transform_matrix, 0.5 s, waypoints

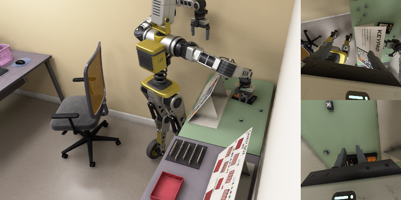R 248 -497 67, 0 0 -100, -26 96 0, 30. L 260 -131 422, 0 0 -100, 0 -100 0, 110. Base. Camera -1010 -1199 1197, 47 64 -61, 74 -66 -12
right matrix: -0.964 -0.265 0.004 0.248 -0.265 0.964 -0.002 -0.497 -0.003 -0.003 -1.000 0.067; gripper: 0.030
left matrix: 1.000 0.002 -0.001 0.260 0.002 -1.000 0.000 -0.131 -0.001 0.000 -1.000 0.422; gripper: 0.110
base: 0.000 0.000 0.000

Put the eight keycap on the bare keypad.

right matrix: -0.906 -0.424 0.001 0.090 -0.424 0.906 0.003 -0.630 -0.003 0.002 -1.000 0.054
left matrix: 1.000 0.002 0.000 0.260 0.002 -1.000 0.000 -0.131 0.000 0.000 -1.000 0.422
